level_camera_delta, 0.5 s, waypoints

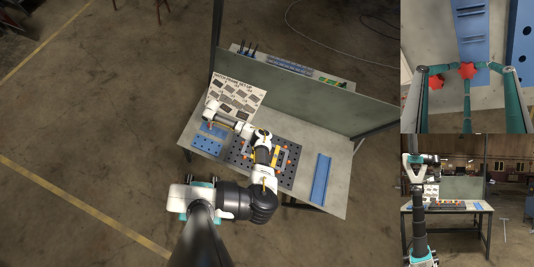R 77 1193 535, 0 100 0, -88 0 -47, 46, tips 0 -30 199, 25 15 199, -26 14 199. Base. Camera 2042, 0 93 36, 100 0 0

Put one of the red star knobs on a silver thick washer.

R499502499500500500478t500521493i473485491m527486491 B500500500
